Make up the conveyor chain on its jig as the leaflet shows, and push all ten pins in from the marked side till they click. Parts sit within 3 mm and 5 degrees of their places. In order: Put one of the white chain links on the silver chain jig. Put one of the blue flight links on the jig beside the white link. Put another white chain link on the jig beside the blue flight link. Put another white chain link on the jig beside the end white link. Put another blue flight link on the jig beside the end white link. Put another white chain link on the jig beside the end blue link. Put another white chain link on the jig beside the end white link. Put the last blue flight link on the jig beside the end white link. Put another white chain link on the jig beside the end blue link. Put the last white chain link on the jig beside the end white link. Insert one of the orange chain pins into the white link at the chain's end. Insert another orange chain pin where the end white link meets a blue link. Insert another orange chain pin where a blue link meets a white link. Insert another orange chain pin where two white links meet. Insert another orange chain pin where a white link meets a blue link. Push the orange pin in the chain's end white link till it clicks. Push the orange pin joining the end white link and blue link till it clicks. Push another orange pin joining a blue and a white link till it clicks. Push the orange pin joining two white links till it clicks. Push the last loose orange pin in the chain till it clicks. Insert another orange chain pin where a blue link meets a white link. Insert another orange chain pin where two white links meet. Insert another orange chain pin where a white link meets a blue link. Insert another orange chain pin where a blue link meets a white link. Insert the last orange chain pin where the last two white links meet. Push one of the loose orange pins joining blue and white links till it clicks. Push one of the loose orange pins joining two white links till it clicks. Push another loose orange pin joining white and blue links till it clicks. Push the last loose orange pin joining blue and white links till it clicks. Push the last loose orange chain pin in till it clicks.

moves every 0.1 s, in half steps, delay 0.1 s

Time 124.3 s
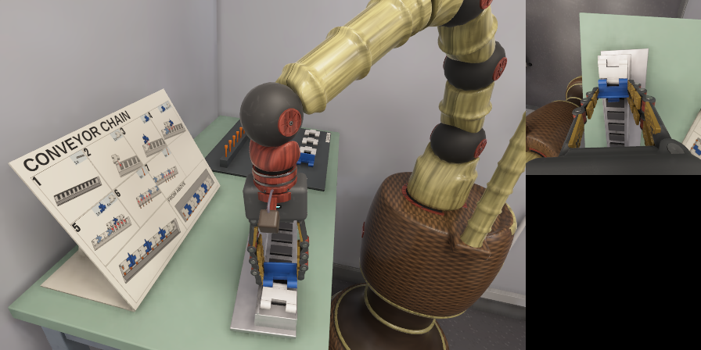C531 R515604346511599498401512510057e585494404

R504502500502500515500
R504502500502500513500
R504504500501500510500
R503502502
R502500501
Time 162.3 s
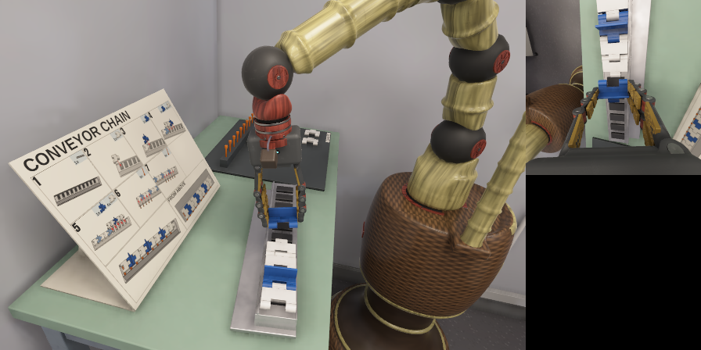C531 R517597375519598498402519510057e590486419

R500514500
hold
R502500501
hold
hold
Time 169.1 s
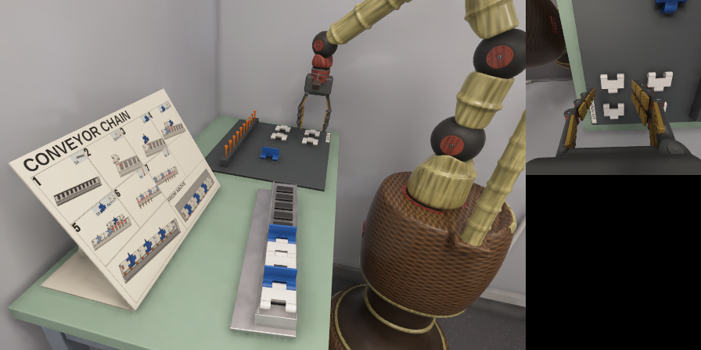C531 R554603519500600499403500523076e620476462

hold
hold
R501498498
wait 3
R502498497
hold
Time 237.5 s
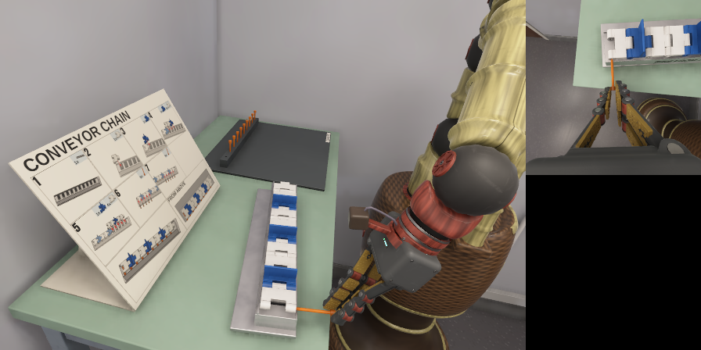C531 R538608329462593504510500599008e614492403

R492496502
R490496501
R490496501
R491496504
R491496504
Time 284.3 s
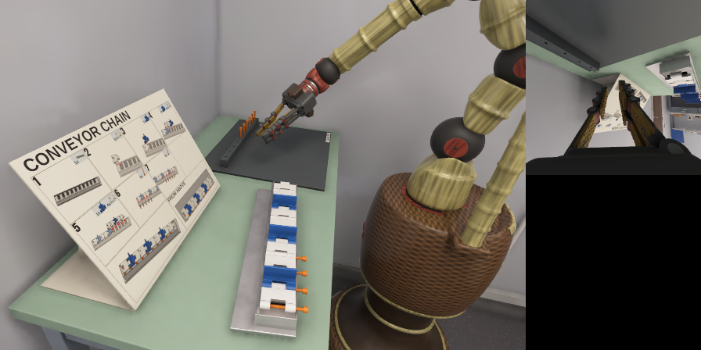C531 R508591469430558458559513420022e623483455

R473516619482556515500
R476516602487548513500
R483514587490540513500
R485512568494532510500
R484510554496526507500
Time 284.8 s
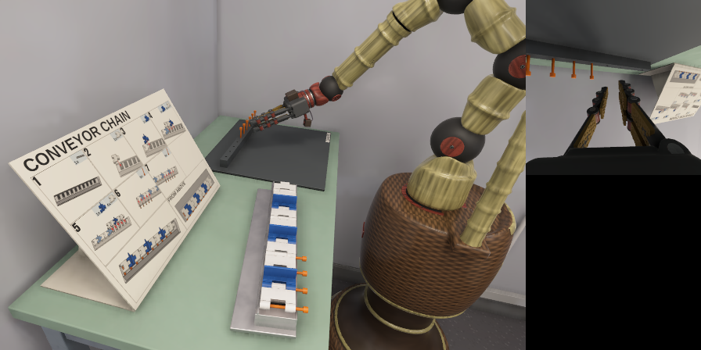C531 R501595499411542486517502401022e619491462

R482516534499518506500
R481520519500510504500
R485518505
R488510500500502500500
R496504495
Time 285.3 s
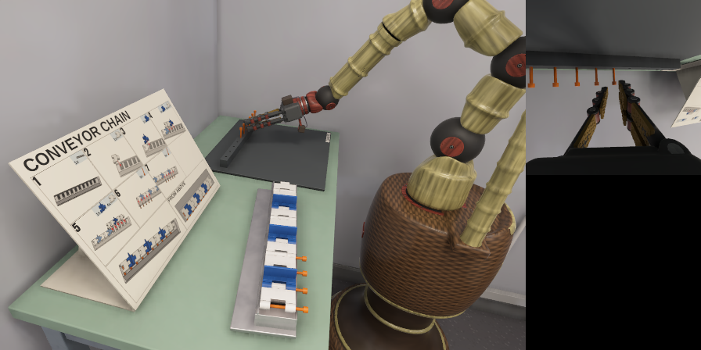C531 R497600509407538497503500400022e615496466

hold
hold
hold
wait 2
R501496498
R499496497
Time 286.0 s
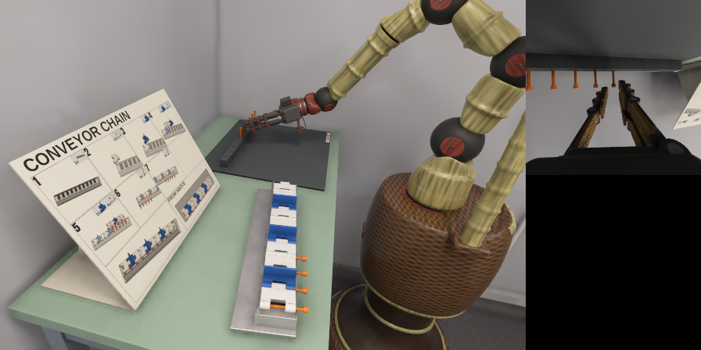C531 R496601508408538498502500400022e614497466

hold
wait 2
R500498500
R496500500
R487504499
R482506499502500501478
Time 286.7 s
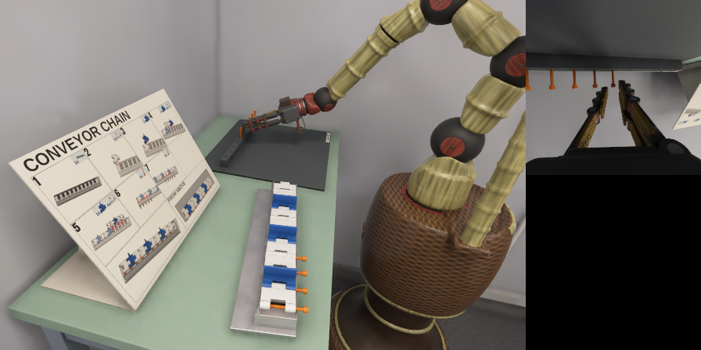C531 R495601508408538498502500400022e613497466

R484506500
R491502499
R497498501
hold
hold
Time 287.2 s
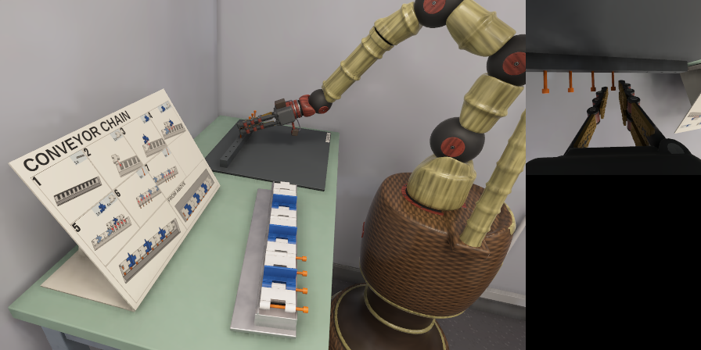C531 R492603508407538498502500400021e611499467

hold
hold
hold
hold
R503488499
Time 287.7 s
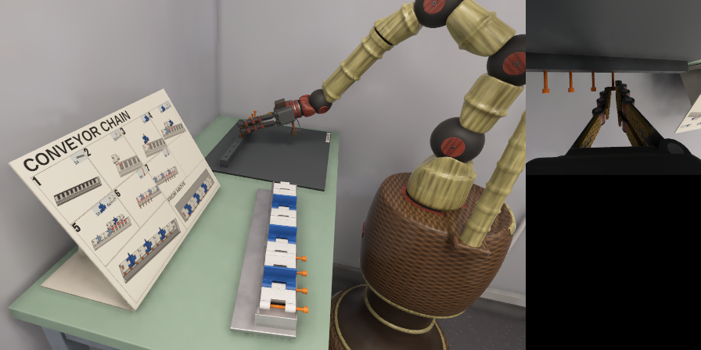C531 R492603508407538498502500400009e611499467

R503478499
R503462499
R501452498
R502450492501496498500
R508462484502492497500
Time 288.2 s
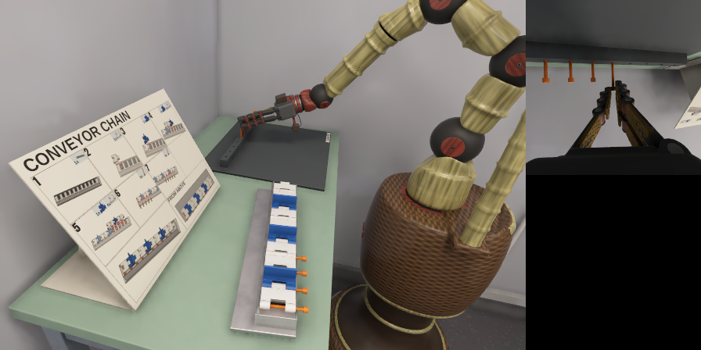C531 R492597508407538498502500400008e614496465

R516474465503486495500
R523480446505478491500
R533478422510468487500
R541478401514460485500
R547476386517452482500
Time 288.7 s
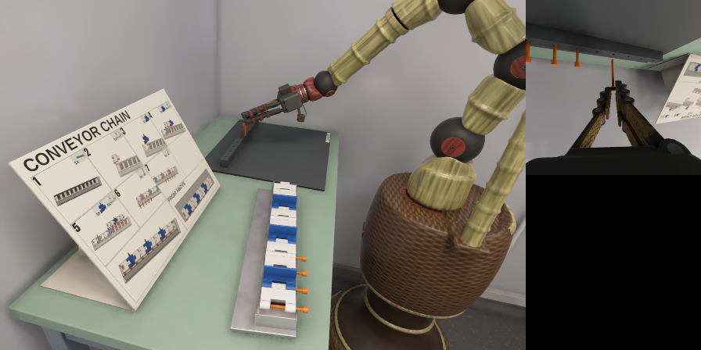C531 R496590497411544487517505402008e620489460

R551476376521446480500
R552478375526440480500
R552482375528438480500
R553486376532436482500
R555488377535434484500
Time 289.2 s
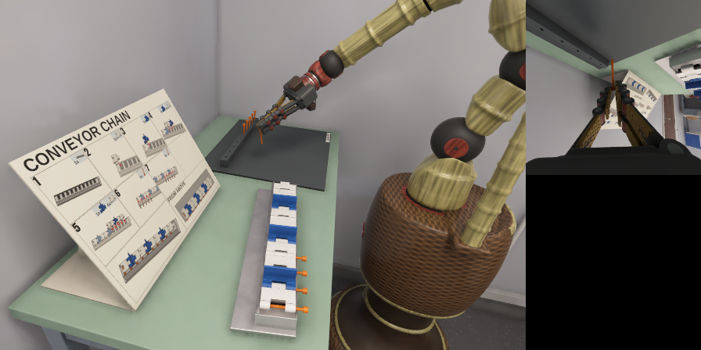C531 R508585466432563462560517422008e629481451

R557492378539430486500
R555496377540428487500
R555502377543426491500
R554506379545424494500
R553508380545424499500
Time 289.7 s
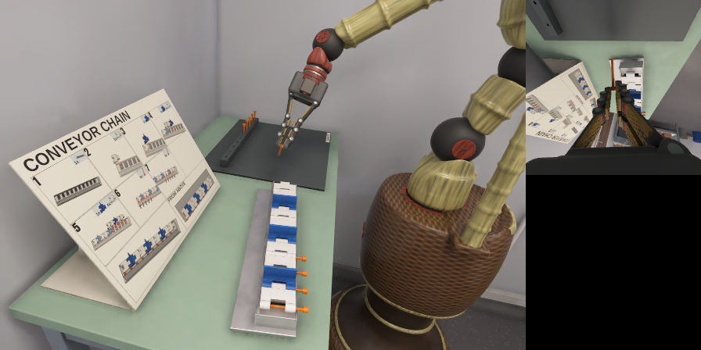C531 R522584435466584458594527478008e635476445

R551512379546422502500
R553520380545420506500
R553524380545420511500
R551528379545420515500
R549528383543422518500
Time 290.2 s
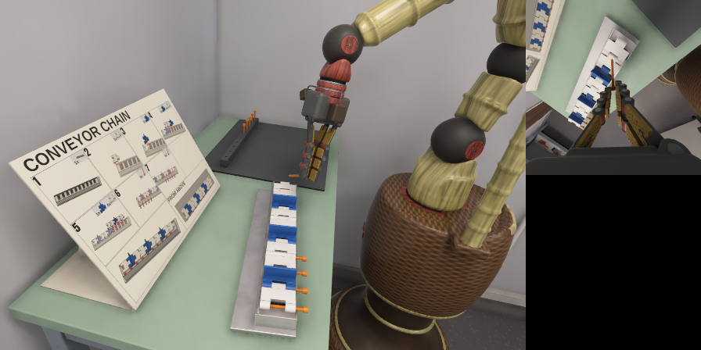C531 R534589404485597483581522554008e635475442

R546528392537426520500
R541526404530434520500
R536524417524444519500
R530524430518454517500
R518528446512464514500
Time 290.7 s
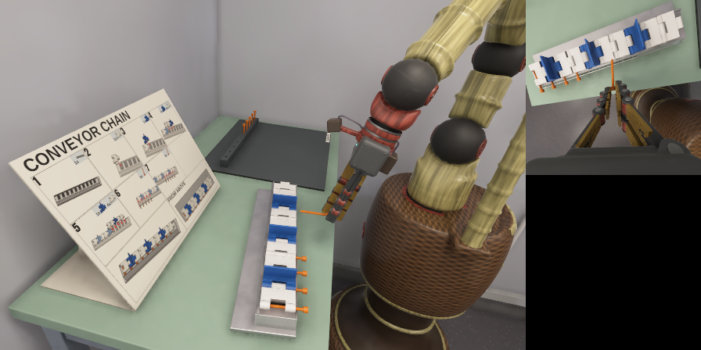C531 R545597376471596503531506595008e631477435

R509534461508474510500
R498536476506484506500
R493534489502492504500
R492524498
R496514502
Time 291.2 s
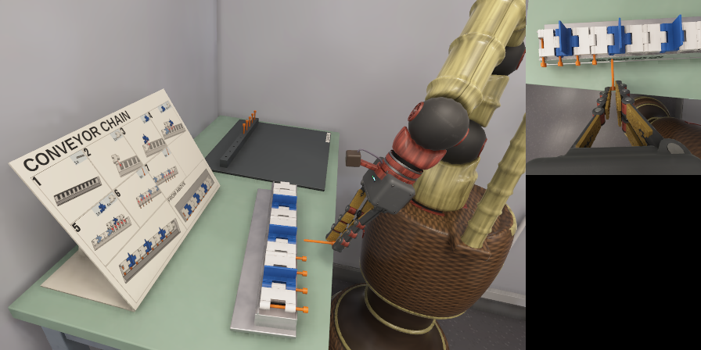C531 R546606367463593504510499599008e627480428

hold
hold
hold
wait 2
R502498504
hold
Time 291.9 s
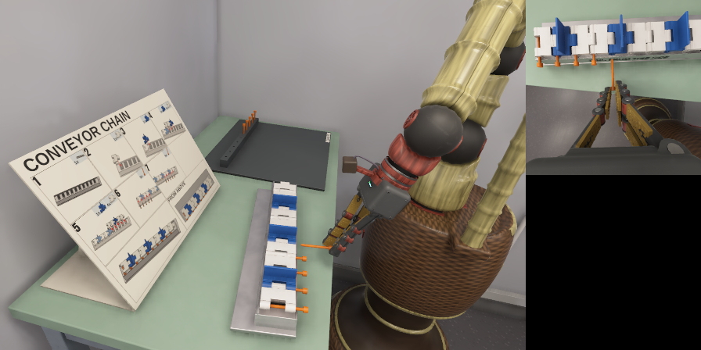C531 R545608367463593504510500600008e626480427

hold
hold
R499496502
R495496501500498500500
R493496503
hold
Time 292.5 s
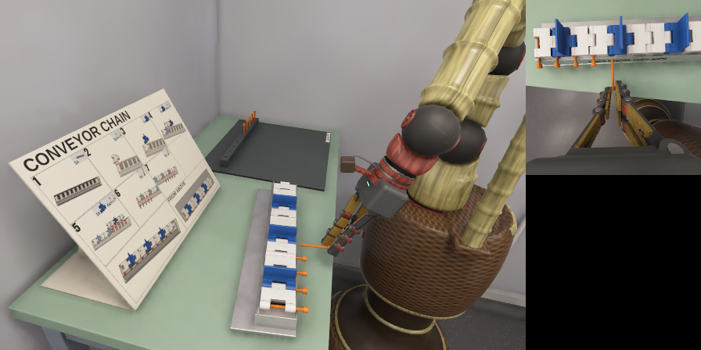C531 R544608367463593504509500600008e626480427

hold
hold
R502496501
hold
R497496501
R496496500499500502500
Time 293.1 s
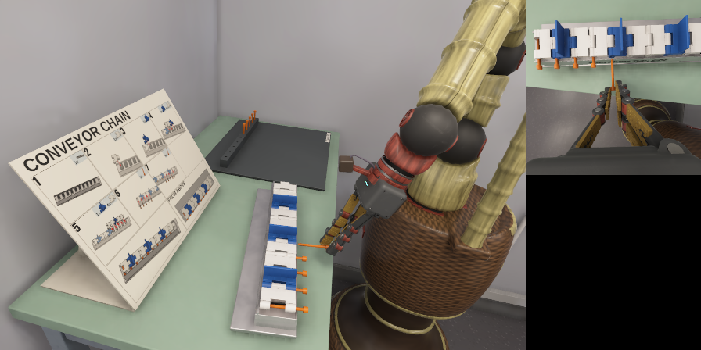C531 R544608367463593504509500600008e625480427

R495496501
R495496501
R492496502
R492496502
R490496501
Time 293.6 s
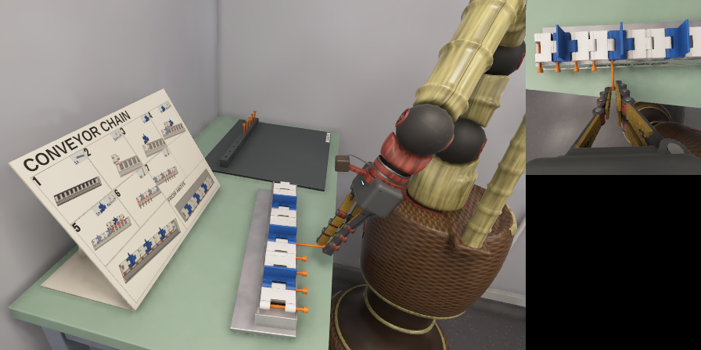C531 R542608367462593503509500600008e624481426

R490496501
R490496501
R491496504
R491496504
R492498502
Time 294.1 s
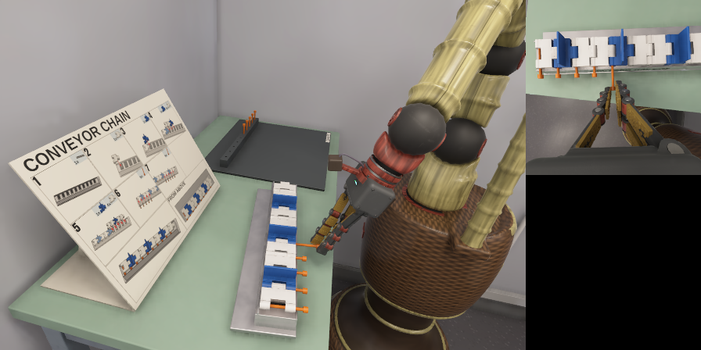C531 R538608368462593503509500600008e623481425

R492498502
R489496503
R489496503
R492496502
R492496502
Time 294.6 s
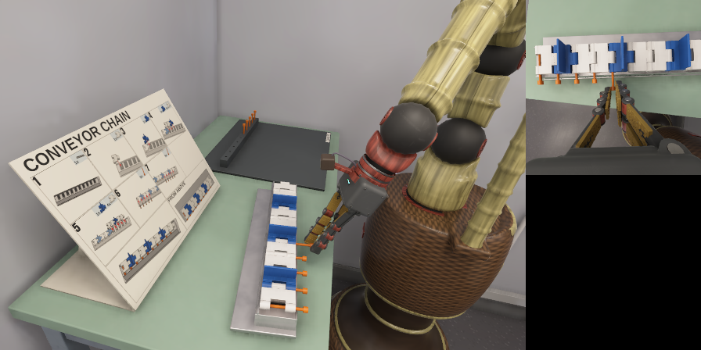C531 R535608368462593503509500600008e621481425

R492496502
R492498502
R493498503
R493496503
R496496502502500501515
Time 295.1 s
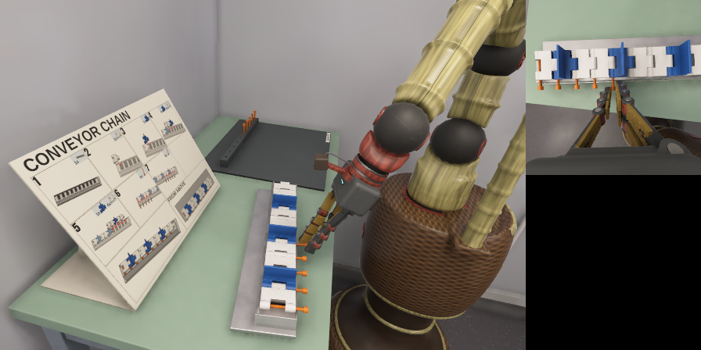C531 R533608368462593503509500600008e620481424

R499496502502502501514
hold
R502496501
hold
hold
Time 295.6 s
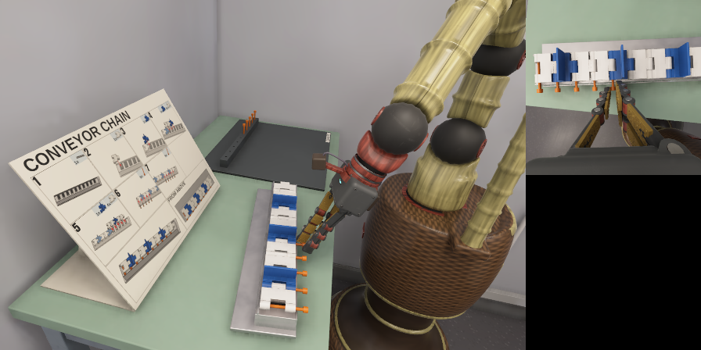C531 R532608368462592504510499600013e619482424

hold
hold
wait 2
R502486501
R502472501
R503452499497502501500
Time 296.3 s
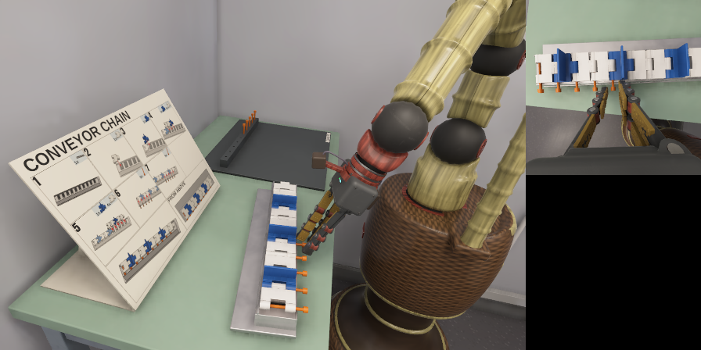C531 R532607368462592504510499600022e619481424

R501440498496506500540
R499446495491522499540
R496464491488540497540
R494482483479562497540
R493494477472580497540
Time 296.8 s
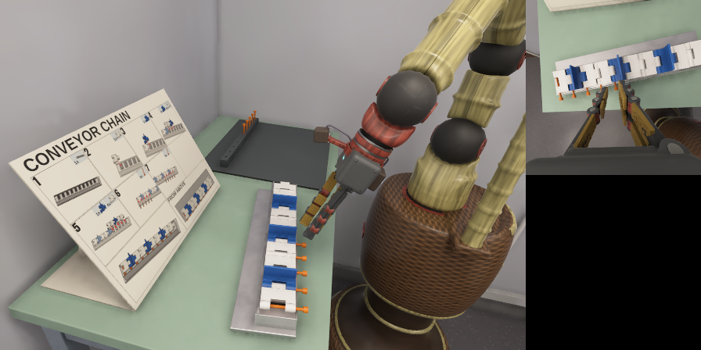C531 R531596366464593505530507595023e622479426

R491498476468596499540
R489498475468602499540
R490496473468604499540
R491496472469604498540
R491496472469606498500
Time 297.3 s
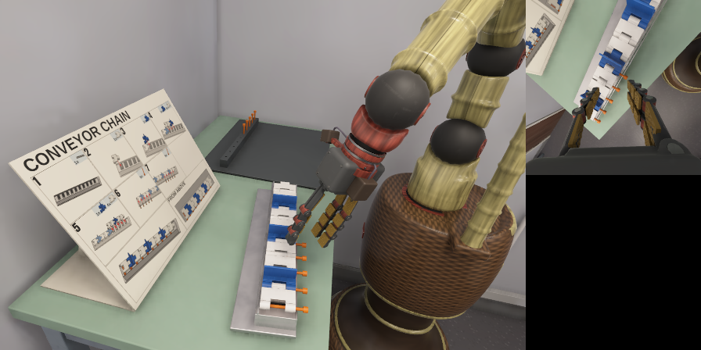C531 R528596360470595507591526534062e616482421

R489496472471606499500
R490496473472606500500
R491496472475606499500
R491498472475608499500
R490498471475608499500
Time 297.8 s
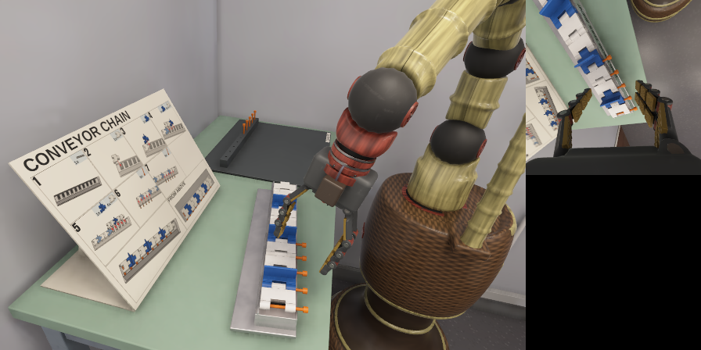C531 R525596351480598507571520432090e608486413

R490496473478606498500
R490494473480606498500
R490496473480606498500
R490498473480608498500
R490498473483608497500
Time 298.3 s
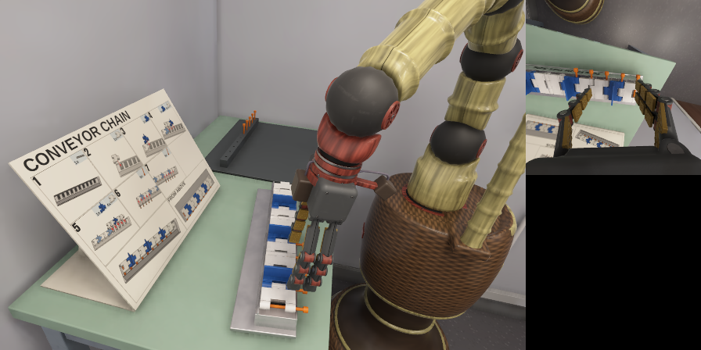C531 R522596344488599505494505400090e603489408

R489496472486608496500
R490496471487606495500
R490496473487606495500
R492498474489602496500
R493498477491596495500
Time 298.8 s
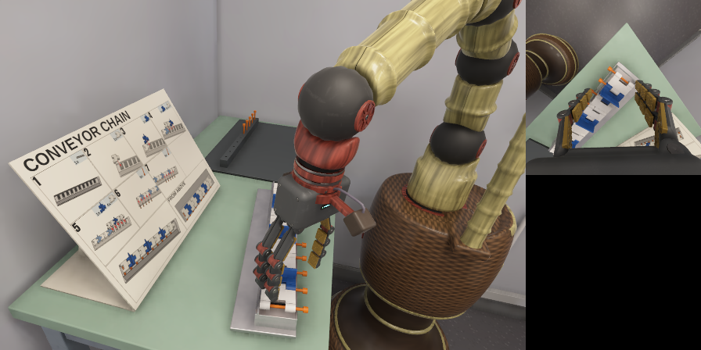C531 R518596337496600502414497449090e596493403

R493496477494582494500
R494496483496566495500
R499502490497544498500
R501508494498526499500
R503520499498512499500
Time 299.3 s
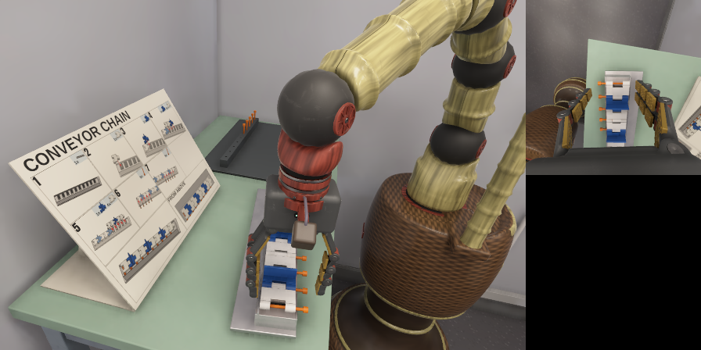C531 R516597332500600499400500506090e592496400

R501532498
R502540501
R503538502
R503528502
R503516502
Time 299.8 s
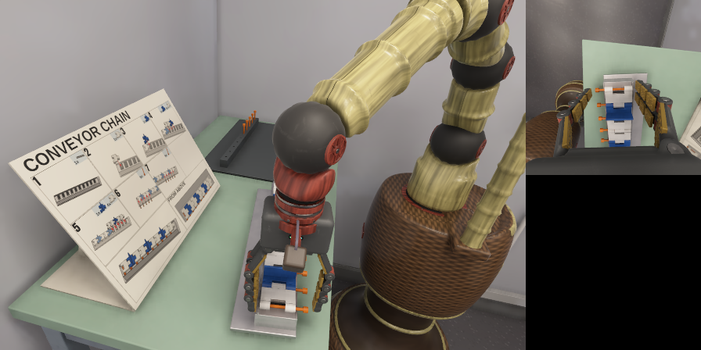C531 R516606332501600499400501510090e590499398

hold
hold
hold
hold
R497496501
R492496502
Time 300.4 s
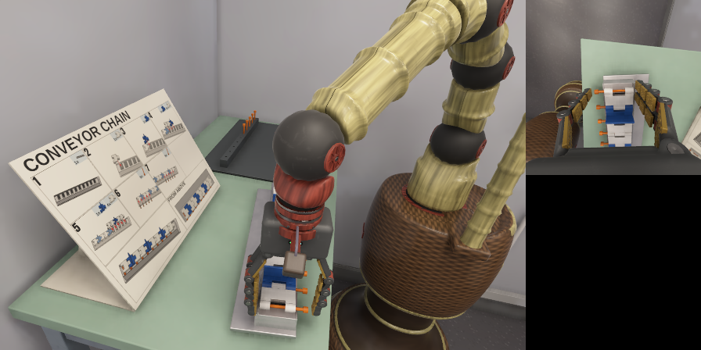C531 R516608332500600499400501509090e589500398

R489496503
R489494503
R492494502
R495494501501502503465
R503494502
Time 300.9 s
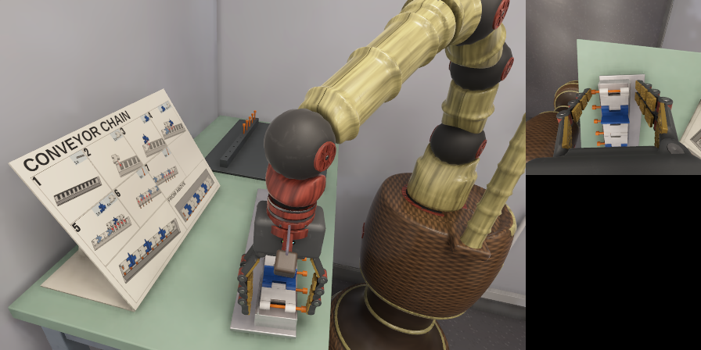C531 R514607332501600499400501509090e588501397

R513490501
R515490502
hold
hold
hold
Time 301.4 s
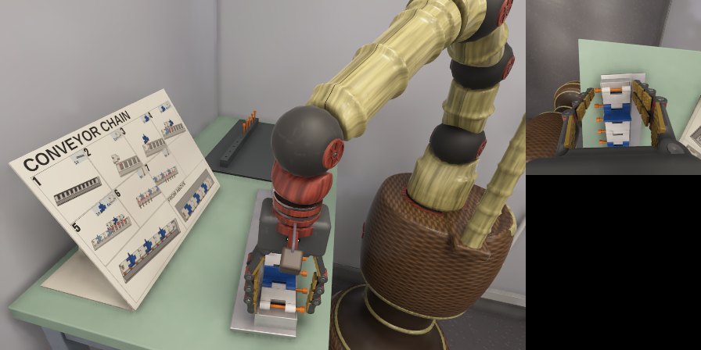C531 R515606332499600499401499510076e589500398

hold
hold
hold
hold
hold
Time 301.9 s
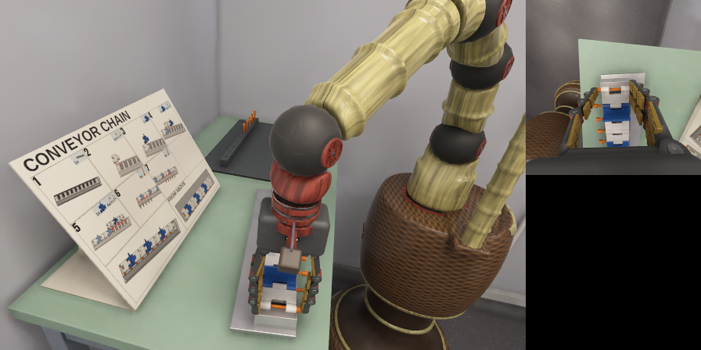C531 R515606332500600499401500510065e589500398

hold
hold
hold
R504498500500500500525
hold
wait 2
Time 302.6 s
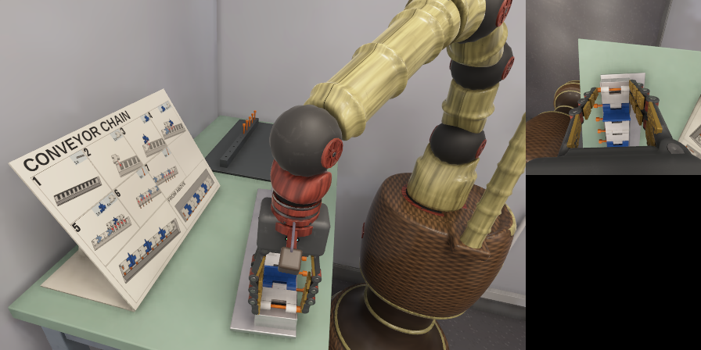C531 R515606332500600500401500510065e589500398

hold
hold
hold
R502496501
hold
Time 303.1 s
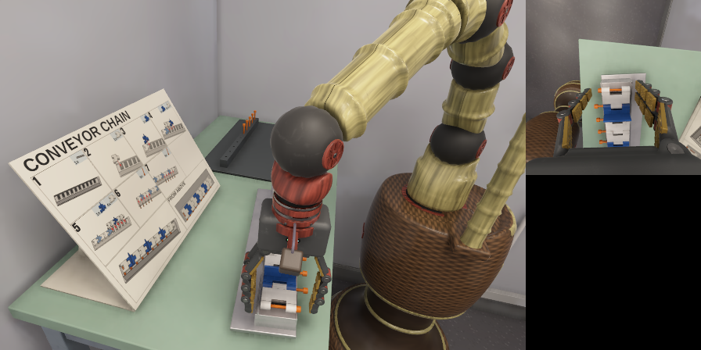C531 R515606332500600499401500510090e589500398

R507498504
R511498509
R512500519
R510500529
R509500536
R506498536
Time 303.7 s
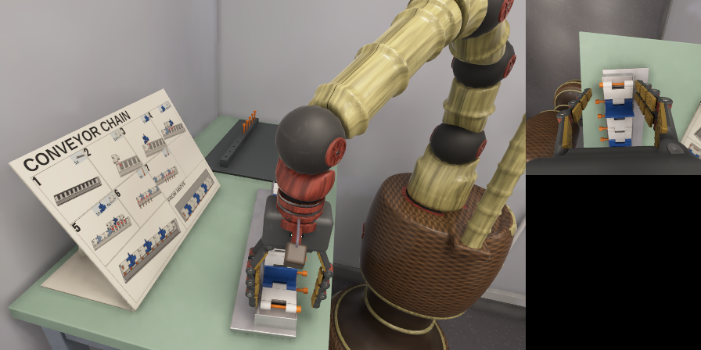C531 R517607336500600499401500510090e591498400

R501498529
R496496519
R492496509
R490498505
R491496504
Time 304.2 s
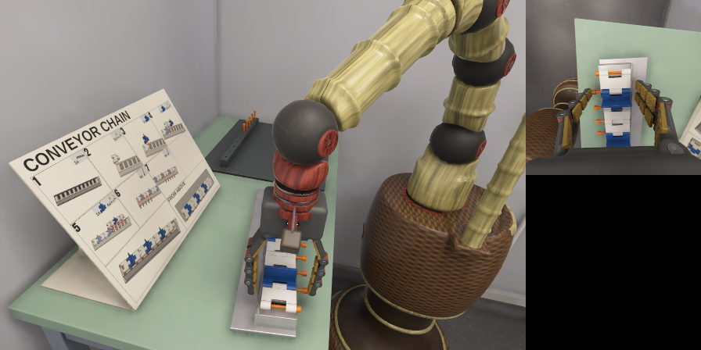C531 R516607341500600499401500510090e591497403

R492496502500500500465
R498494503
R508490502
R513488501
hold
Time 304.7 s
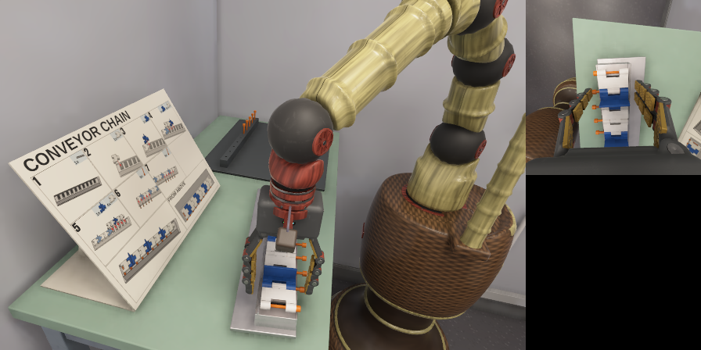C531 R516606341500600499401500510081e591497403

hold
hold
hold
hold
hold
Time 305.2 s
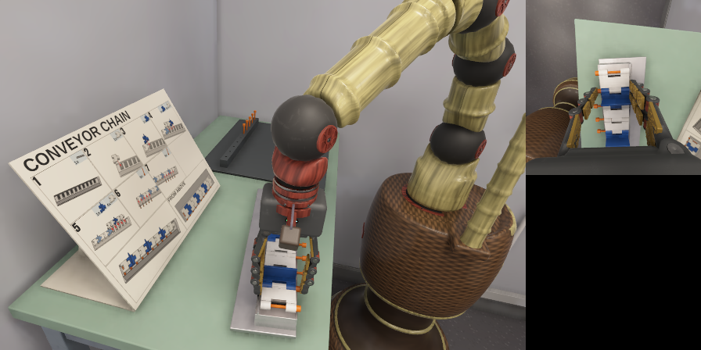C531 R516606341500600499401500510065e591496403

hold
hold
hold
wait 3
R504500500498500499525
hold
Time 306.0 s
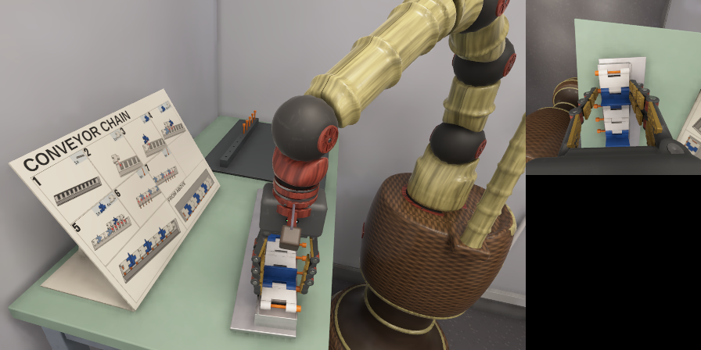C531 R516606341500600500401500510065e591496403

hold
hold
hold
hold
hold
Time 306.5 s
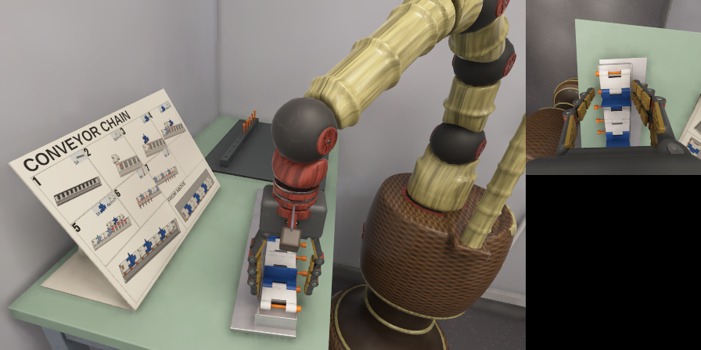C531 R516607341500600499401500510082e591497403

hold
R506498506
R510498511
R514500520
R511500528
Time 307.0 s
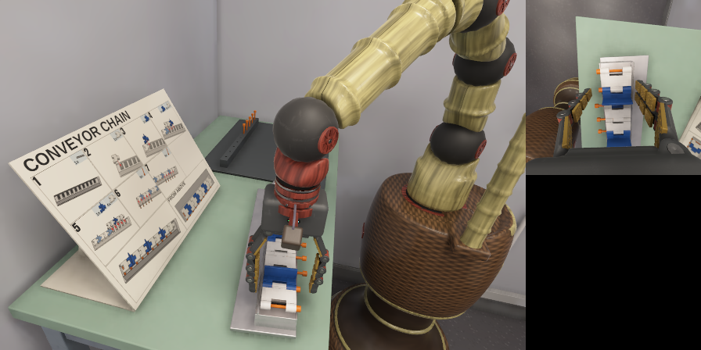C531 R517607342500600499401500510090e592496404

R510500534
R507498535
R503498530
R495496520
R491496511
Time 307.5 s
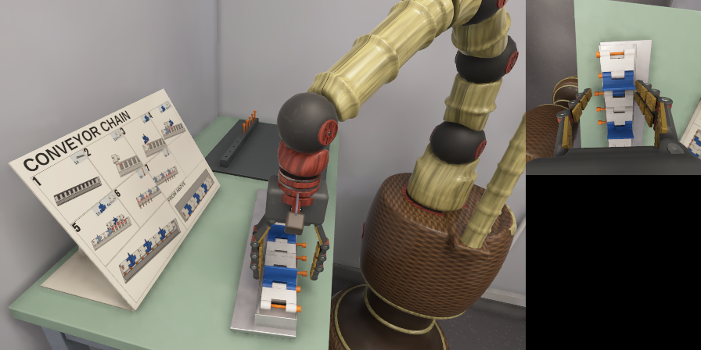C531 R518607350500600499401500510090e594494408

R490496505
R492496502
R492496502
R497494501502500501465
R509492501
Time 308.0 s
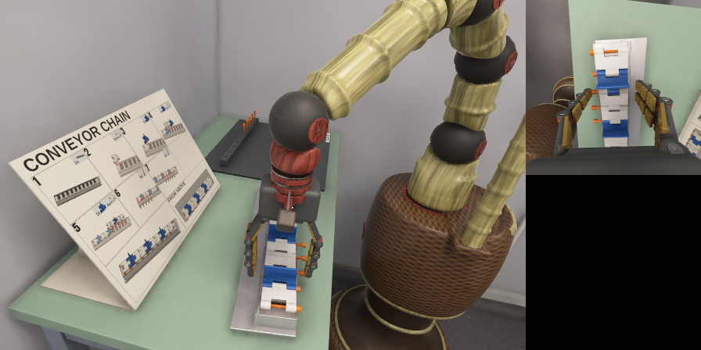C531 R515607351500600499401501510090e592494408

R514490499
hold
hold
hold
hold
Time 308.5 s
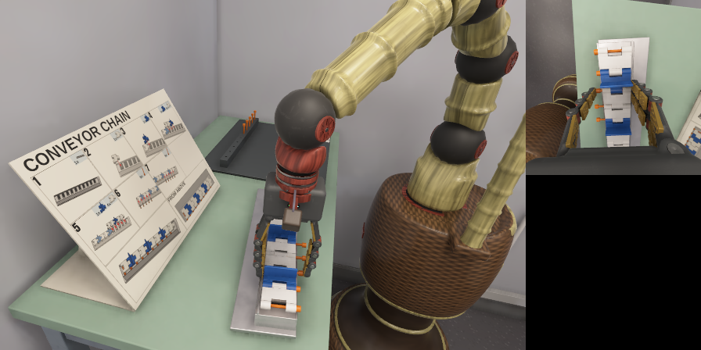C531 R517606351500600500401500510071e594494408

hold
hold
hold
hold
hold
